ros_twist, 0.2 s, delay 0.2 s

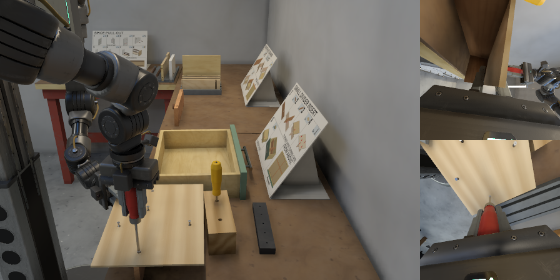R 385 -369 1007, 0 -1 -100, 98 -18 0, 27. L 301 -171 888, 68 -73 0, 0 0 100, 22. Base. Camera 560 -995 1469, -1 91 -42, 100 2 0

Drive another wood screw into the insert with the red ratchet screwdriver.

right_twist: {linear: {x: -0.002, y: 0.001, z: 0.000}, angular: {x: -0.05, y: -0.02, z: -2.16}}
right_gripper: {position: 0.000}
left_twist: {linear: {x: 0.000, y: 0.000, z: 0.000}, angular: {x: 0.00, y: 0.00, z: 0.00}}
left_gripper: {position: 0.022}
cmd_vel: {linear: {x: 0.000, y: 0.000}, angular: {z: 0.00}}
